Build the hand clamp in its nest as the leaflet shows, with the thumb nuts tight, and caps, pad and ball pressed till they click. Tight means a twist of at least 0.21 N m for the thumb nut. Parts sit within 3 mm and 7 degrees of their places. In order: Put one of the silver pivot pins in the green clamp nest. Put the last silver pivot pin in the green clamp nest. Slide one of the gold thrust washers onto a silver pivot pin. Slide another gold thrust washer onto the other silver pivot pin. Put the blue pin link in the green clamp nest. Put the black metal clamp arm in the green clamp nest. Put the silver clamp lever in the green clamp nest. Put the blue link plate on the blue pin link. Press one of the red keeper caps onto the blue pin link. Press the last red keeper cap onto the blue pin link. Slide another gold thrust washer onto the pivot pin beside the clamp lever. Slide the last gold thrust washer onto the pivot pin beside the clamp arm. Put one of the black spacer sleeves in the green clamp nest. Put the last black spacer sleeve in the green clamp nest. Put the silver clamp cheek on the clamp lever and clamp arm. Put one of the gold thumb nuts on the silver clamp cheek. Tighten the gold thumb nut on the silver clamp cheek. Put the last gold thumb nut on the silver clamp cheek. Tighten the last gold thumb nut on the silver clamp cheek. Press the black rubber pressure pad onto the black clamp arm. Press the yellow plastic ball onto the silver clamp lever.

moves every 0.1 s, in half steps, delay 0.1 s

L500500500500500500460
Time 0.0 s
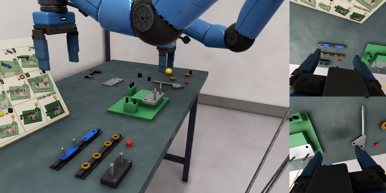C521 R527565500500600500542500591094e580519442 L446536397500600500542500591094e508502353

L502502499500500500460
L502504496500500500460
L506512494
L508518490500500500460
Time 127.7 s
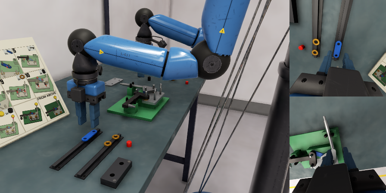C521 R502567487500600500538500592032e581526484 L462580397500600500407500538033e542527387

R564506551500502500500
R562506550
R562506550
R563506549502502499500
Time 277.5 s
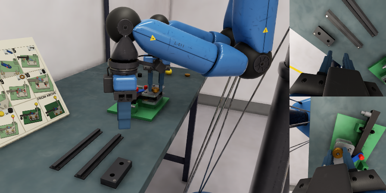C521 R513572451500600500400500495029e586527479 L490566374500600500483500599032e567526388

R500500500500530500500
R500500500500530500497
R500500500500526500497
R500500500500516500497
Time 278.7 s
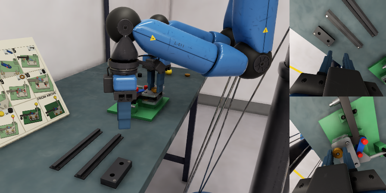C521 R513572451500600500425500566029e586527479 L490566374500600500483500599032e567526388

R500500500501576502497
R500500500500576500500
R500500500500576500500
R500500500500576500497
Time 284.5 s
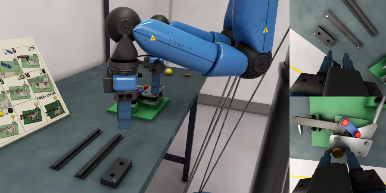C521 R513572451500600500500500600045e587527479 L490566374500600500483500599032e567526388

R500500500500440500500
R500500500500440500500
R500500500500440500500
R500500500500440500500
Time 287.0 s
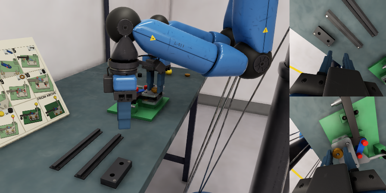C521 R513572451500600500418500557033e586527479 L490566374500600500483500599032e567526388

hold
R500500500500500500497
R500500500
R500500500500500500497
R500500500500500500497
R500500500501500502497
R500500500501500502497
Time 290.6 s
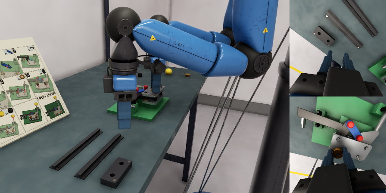C521 R513572451500600500496500600029e586527479 L490566374500600500483500599032e567526388

R500500500501578502497
R500500500501578502500
R500500500500578500500
R500500500500578500497
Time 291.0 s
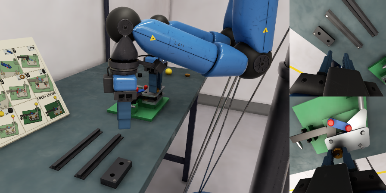C521 R513572451500600501553499585029e586527479 L490566374500600500483500599032e567526388

R500500500500578500497
R500500500498578501497
R500500500498578501497
R500500500500578500500
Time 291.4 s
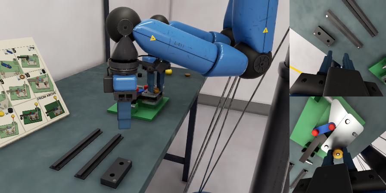C521 R513572451500600500588500547029e586527479 L490566374500600500483500599032e567526388

R500500500500578500497
R500500500501578502497
R500500500501578502497
R500500500500578500500
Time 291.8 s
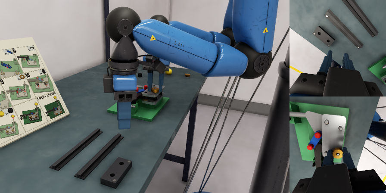C521 R513572451500600500598500482029e587527479 L490566374500600500483500599032e567526388

R500500500500560500497
R500500500500528500497
R500500500500506500497
R500500500500500500497
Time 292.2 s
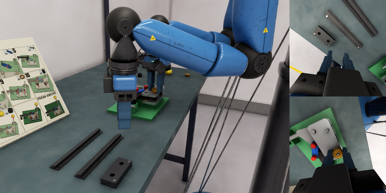C521 R513572451500600500582500443029e586527479 L490566374500600500483500599032e567526388

R500500500500500500497
R500500500500500500497
R500500500500500500516
hold
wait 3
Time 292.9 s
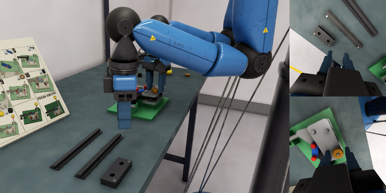C521 R513572451500600500582500443045e586527479 L490566374500600500483500599032e567526388

hold
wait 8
R500500500500486500500
R500500500500462500500
R500498500500444500500
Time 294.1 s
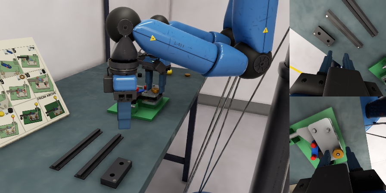C521 R513572451500600500584500446045e586527479 L490566374500600500483500599032e567526388

R500498500500440500500
R500500500500440500500
R500500500500440500500
R502500499500440500500
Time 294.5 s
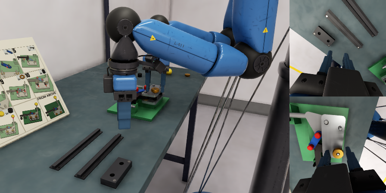C521 R513572451500600500600500493045e586527479 L490566374500600500483500599032e567526388

R502500499500440500500
R500500500500438500500
R500498500500440500500
R500498500500440500500
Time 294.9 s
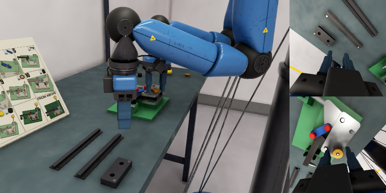C521 R513572451500600500592500539045e587527479 L490566374500600500483500599032e567526388

R500500500500440500500
R500500500500440500500
R500500500502440499500
R500500500502440499500
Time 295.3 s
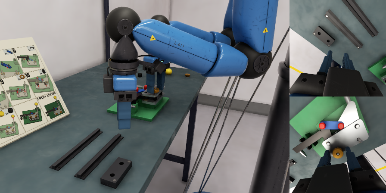C521 R513572451500600500565500576045e587527479 L490566374500600500483500599032e567526388

R500500500500440500500
R501500502500440500500
R501500502500440500500
R500498500500440500500
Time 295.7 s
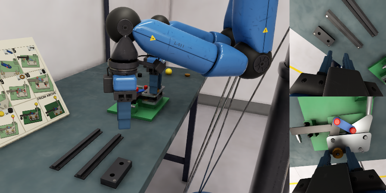C521 R513572451500600501524499597045e587527479 L490566374500600500483500599032e567526388

R500498500499440498500
R500500500499440498500
R497500499500440500500
R499500498500440500500
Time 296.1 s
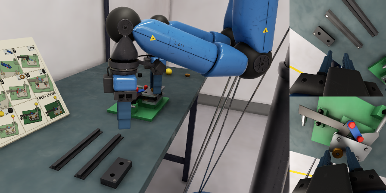C521 R513572451500600500478500598045e587527479 L490566374500600500483500599032e567526388

R500500500500438500500
R500500500500438500500
R500498500500440500500
R502498499500440500500
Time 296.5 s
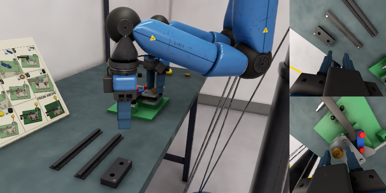C521 R513572451500600500436500577045e586527479 L490566374500600500483500599032e567526388

R502500499500454500500
R501500502500478500500
hold
R500500500
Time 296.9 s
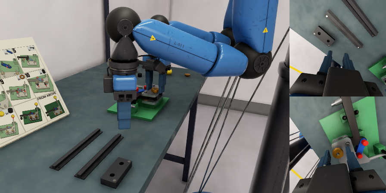C521 R513572451500600500418500557045e587527479 L490566374500600500483500599032e567526388

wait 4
R500500500500500500497
R500500500500500500497
hold
R500498500500500500497
R500498500500500500497
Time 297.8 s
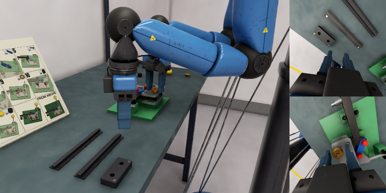C521 R513572451500600500418500557042e587527479 L490566374500600500483500599032e567526388

hold
R500500500500500500497
hold
R500500500500500500497
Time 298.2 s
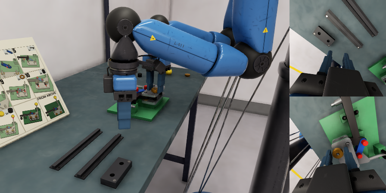C521 R513572451500600500418500557036e586527479 L490566374500600500483500599032e567526388

hold
R502500499500500500497
hold
R501500502500500500497
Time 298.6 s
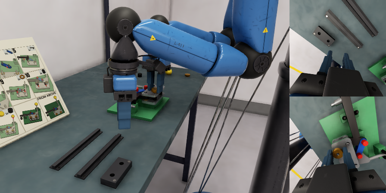C521 R513572451500600500418500557030e587527479 L490566374500600500483500599032e567526388

hold
R500500500500500500497
R500500500500500500497
R500500500500500500497
R500500500500500500497
R500500500500500500497
R501500502500500500497
R501500502500500500497
R500500500500500500497
